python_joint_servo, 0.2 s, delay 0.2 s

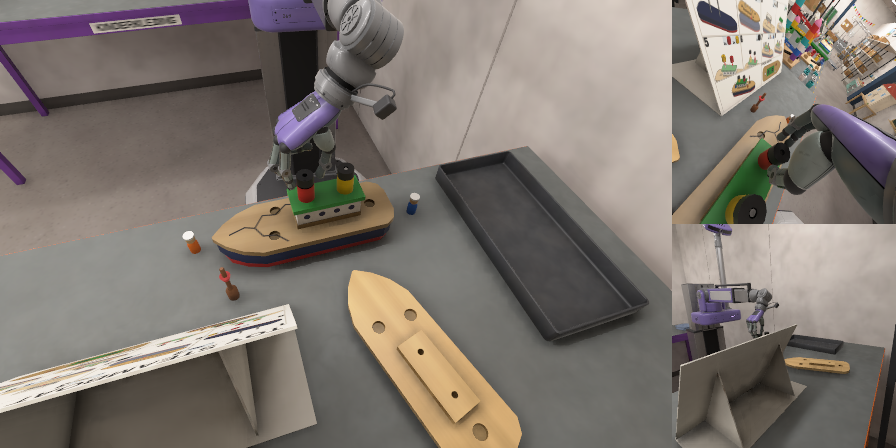R joints -5 88 111 -36 -84 86, 679 -55 169, 1 1 -100, 20 -98 -1, 37, tips 15 21 122, 24 74 123, 7 73 123, -9 31 79, -18 32 70. Torso joints 709. Base. Camera 1102 -79 574, -61 11 -79, 17 99 1
arm.servo_j([-0.080, 1.541, 0.111, -0.632, -1.463, 1.498])
arm.gripper.move(0.037)
arm.move_thumb(0.015, 0.021, 0.122)
arm.move_index(0.024, 0.074, 0.123)
arm.move_middle(0.007, 0.073, 0.123)
arm.move_ring(-0.009, 0.031, 0.079)
arm.move_little(-0.018, 0.032, 0.070)
torso.move(0.709)
base.move(0.000, 0.000, 0.000)

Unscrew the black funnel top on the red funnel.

arm.servo_j([-0.056, 1.545, 0.209, -0.496, -1.967, 2.224])
arm.gripper.move(0.024)
arm.move_thumb(0.015, 0.029, 0.122)
arm.move_index(0.024, 0.069, 0.123)
arm.move_middle(0.007, 0.063, 0.123)
arm.move_ring(-0.009, 0.031, 0.078)
